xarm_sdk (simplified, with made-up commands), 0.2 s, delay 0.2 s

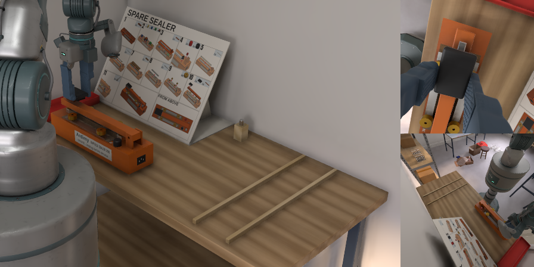R 418 409 132, 0 -1 -100, 99 13 0, 39. Base. Camera -418 -1043 895, 58 67 -47, 77 -64 4
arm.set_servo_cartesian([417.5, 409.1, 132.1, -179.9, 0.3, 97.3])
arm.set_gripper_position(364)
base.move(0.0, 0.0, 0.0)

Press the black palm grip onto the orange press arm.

arm.set_servo_cartesian([416.4, 411.2, 131.6, -179.8, -0.1, 97.4])
arm.set_gripper_position(276)
base.move(0.0, 0.1, 0.0)
